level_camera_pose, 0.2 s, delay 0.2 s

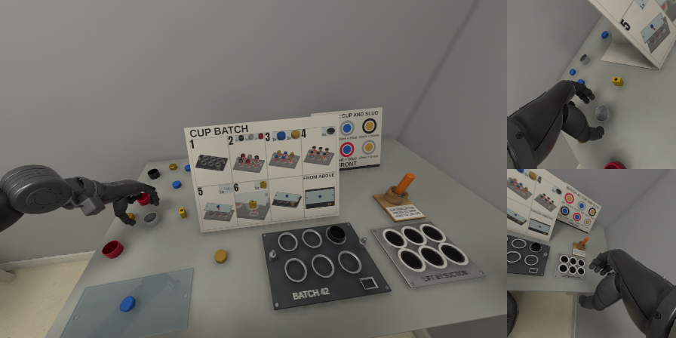R 357 158 42, 0 100 0, 29 0 96, 60, tips 15 10 124, 21 85 126, 4 85 125, -12 85 122, -27 83 111. L -343 402 299, 0 100 0, -40 0 -92, 60, tips 15 -9 124, 24 -84 125, 6 -84 125, -10 -40 66, -21 -40 59. Base. Camera 462, -3 65 76, 100 4 0
R589539261500600500529500596060t500500500i500500500m500500500r500500500l500500500 L414600325500600500460500408060t500500500i500500500m500500500r500500500l500500500 B500500500

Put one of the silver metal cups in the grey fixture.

R589540261500600500529500596060l499503498 L415602325500600500461500408060i500499500l499500500
